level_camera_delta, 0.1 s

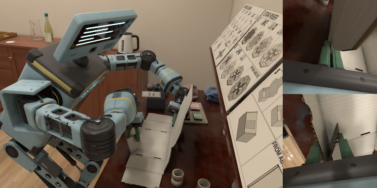R -13 612 820, 20 98 -4, 96 -21 -20, 34. L 188 612 944, -29 36 -89, -95 -24 21, 2. Base. Camera 669, 2 43 90, 100 -4 0

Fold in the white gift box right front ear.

R500500500500500500497 L499502500500500500498 B500500500
